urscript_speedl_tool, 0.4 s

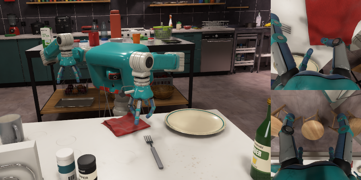R -376 324 1242, 0 100 0, 78 0 -62, 126, tips 0 -73 123, 72 0 123, 0 72 123, -72 0 123. L 16 373 833, -1 100 0, -97 -1 24, 33, tips 0 26 123, 96 0 108, 0 -20 123, -95 0 110. Camera 426, -1 31 95, 100 3 0

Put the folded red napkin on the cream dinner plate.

speedl(in_tool([0.000, 0.000, 0.000, 0.00, 0.00, 0.00]), a=5) # right
rq_move(0) # right
set_thumb([0.000, 0.000, 0.000]) # right
set_index([0.000, 0.000, 0.000]) # right
set_middle([0.000, 0.000, 0.000]) # right
set_ring([0.000, 0.000, 0.000]) # right
speedl(in_tool([0.000, -0.003, 0.001, 0.00, 0.00, 0.02]), a=5) # left
rq_move(237) # left
set_thumb([0.000, -0.012, -0.004]) # left
set_index([-0.002, 0.000, 0.002]) # left
set_middle([0.000, 0.018, -0.007]) # left
set_ring([0.002, 0.000, 0.000]) # left
